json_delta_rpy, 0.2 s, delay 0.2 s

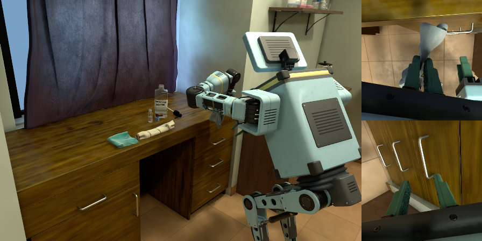R 501 -9 686, 63 22 -74, 70 24 67, 40. L 515 117 867, 21 17 -96, 5 -99 -17, 8. Base. Camera -811 1135 1399, 82 -46 -36, -48 -88 4

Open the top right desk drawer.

{"right": {"position": {"x": 4.9, "y": 1.2, "z": -5.3}, "rotation": {"roll": -0.1, "pitch": -0.2, "yaw": 0.0}}, "left": {"grip": 0.06}}
